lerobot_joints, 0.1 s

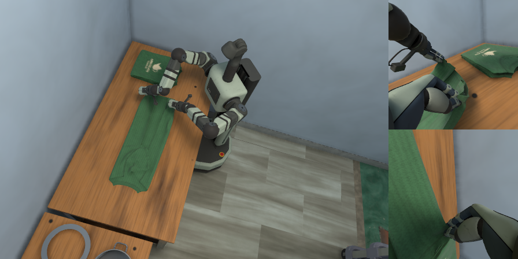R joints 128 -2 33 91 72 -15 -1, 518 -221 133, -34 -43 -84, 88 -47 -12, 0, tips 12 33 105, 18 44 106, 3 43 107, -11 39 102. L joints 115 24 63 126 22 11 -20, 359 -81 130, -33 -40 -85, -78 63 1, 0, tips 11 -36 104, 18 -41 105, 4 -35 103, -11 -39 103. Torso joints 683. Base. Camera 890 818 1693, -32 -37 -87, -90 41 16
{"right_j1.pos": 127.8, "right_j2.pos": -1.9, "right_j3.pos": 33.2, "right_j4.pos": 90.7, "right_j5.pos": 72.5, "right_j6.pos": -15.4, "right_j7.pos": -1.2, "right_grip.pos": 0, "right_thumb_x.pos": 11.5, "right_thumb_y.pos": 32.7, "right_thumb_z.pos": 105.0, "right_index_x.pos": 18.1, "right_index_y.pos": 43.8, "right_index_z.pos": 106.0, "right_middle_x.pos": 3.0, "right_middle_y.pos": 43.1, "right_middle_z.pos": 107.3, "right_ring_x.pos": -10.9, "right_ring_y.pos": 38.6, "right_ring_z.pos": 102.4, "left_j1.pos": 114.6, "left_j2.pos": 24.4, "left_j3.pos": 63.5, "left_j4.pos": 126.0, "left_j5.pos": 22.3, "left_j6.pos": 11.1, "left_j7.pos": -20.4, "left_grip.pos": 0, "left_thumb_x.pos": 11.1, "left_thumb_y.pos": -36.0, "left_thumb_z.pos": 103.6, "left_index_x.pos": 18.3, "left_index_y.pos": -40.7, "left_index_z.pos": 105.1, "left_middle_x.pos": 3.8, "left_middle_y.pos": -35.5, "left_middle_z.pos": 102.8, "left_ring_x.pos": -10.9, "left_ring_y.pos": -38.5, "left_ring_z.pos": 102.6, "t1.pos": 683.0, "forward.pos": 0.0, "left.pos": 0.0, "turn_left.pos": 0.0}

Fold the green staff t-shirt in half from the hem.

{"right_j1.pos": 129.6, "right_j2.pos": -8.0, "right_j3.pos": 27.9, "right_j4.pos": 86.7, "right_j5.pos": 72.1, "right_j6.pos": -22.9, "right_j7.pos": -6.4, "right_grip.pos": 0, "right_thumb_x.pos": 19.3, "right_thumb_y.pos": 75.2, "right_thumb_z.pos": 76.4, "right_index_x.pos": 14.8, "right_index_y.pos": 16.6, "right_index_z.pos": 90.2, "right_middle_x.pos": 4.9, "right_middle_y.pos": 25.8, "right_middle_z.pos": 97.0, "right_ring_x.pos": -10.8, "right_ring_y.pos": 39.4, "right_ring_z.pos": 102.4, "left_j1.pos": 114.1, "left_j2.pos": 27.8, "left_j3.pos": 64.9, "left_j4.pos": 126.5, "left_j5.pos": 19.8, "left_j6.pos": 8.0, "left_j7.pos": -19.0, "left_grip.pos": 0, "left_thumb_x.pos": 19.7, "left_thumb_y.pos": -73.6, "left_thumb_z.pos": 77.1, "left_index_x.pos": 14.3, "left_index_y.pos": -15.3, "left_index_z.pos": 89.3, "left_middle_x.pos": 5.1, "left_middle_y.pos": -27.2, "left_middle_z.pos": 97.2, "left_ring_x.pos": -10.8, "left_ring_y.pos": -38.4, "left_ring_z.pos": 102.6, "t1.pos": 684.1, "forward.pos": -0.1, "left.pos": 0.1, "turn_left.pos": 0.0}
